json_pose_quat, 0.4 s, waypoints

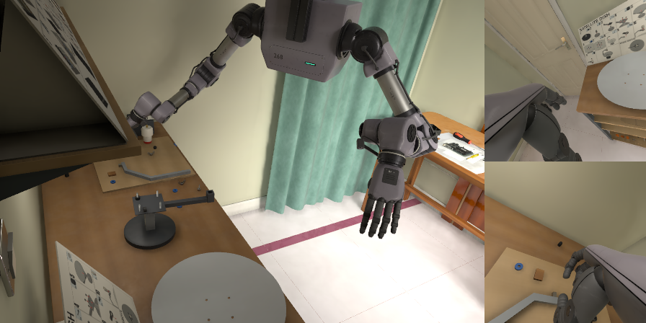R 371 -565 111, -1 0 -100, 63 -77 0, 14, tips 16 26 108, 23 67 109, 5 43 75, -11 40 67, -27 38 60. L 461 420 306, 0 0 -100, -98 -20 0, 96, tips 15 12 123, 26 -105 124, 5 -106 125, -16 -106 122, -40 -102 103. Base. Camera 1271 486 857, -76 -42 -50, -52 85 9
{"right": {"position": [0.371, -0.565, 0.111], "rotation": [0.002, -0.942, -0.336, 0.003], "gripper": 0.014, "thumb": [0.016, 0.026, 0.108], "index": [0.023, 0.067, 0.109], "middle": [0.005, 0.043, 0.075], "ring": [-0.011, 0.040, 0.067], "little": [-0.027, 0.038, 0.060]}, "left": {"position": [0.461, 0.420, 0.306], "rotation": [0.001, -0.774, 0.633, 0.001], "gripper": 0.096, "thumb": [0.015, 0.012, 0.123], "index": [0.026, -0.105, 0.124], "middle": [0.005, -0.106, 0.125], "ring": [-0.016, -0.106, 0.122], "little": [-0.040, -0.102, 0.103]}, "base": [0.000, 0.000, 0.000]}

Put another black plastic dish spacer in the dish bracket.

{"right": {"position": [0.278, -0.687, 0.072], "rotation": [-0.001, -0.987, -0.159, 0.002]}, "left": {"rotation": [0.001, -0.774, 0.633, 0.002]}}
